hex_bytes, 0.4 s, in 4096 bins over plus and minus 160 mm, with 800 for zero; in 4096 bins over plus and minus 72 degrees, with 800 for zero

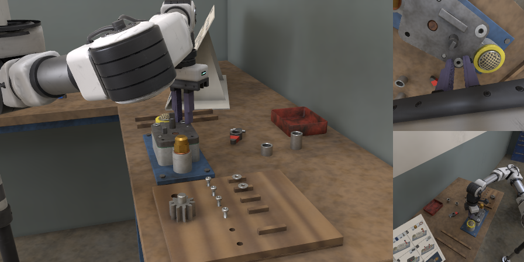R -39 308 887, 0 100 0, -85 0 53, 18. Base. Camera 383, -1 36 93, 100 3 0

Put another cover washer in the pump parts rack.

8018017FA7FC7FE800E28800800800
